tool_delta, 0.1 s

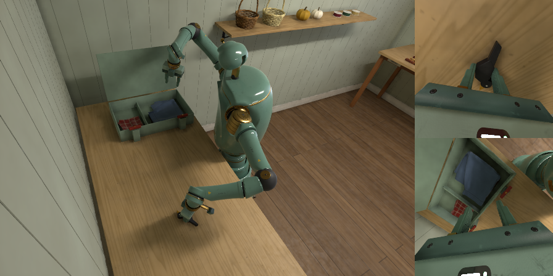R -126 786 1228, -8 99 15, 97 11 -22, 55. L 14 1086 562, -12 99 7, -50 0 -86, 35. Base. Camera 1103, 7 70 71, 100 -10 0

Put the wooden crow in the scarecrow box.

R500500500 L500500492500500500485 B500500500
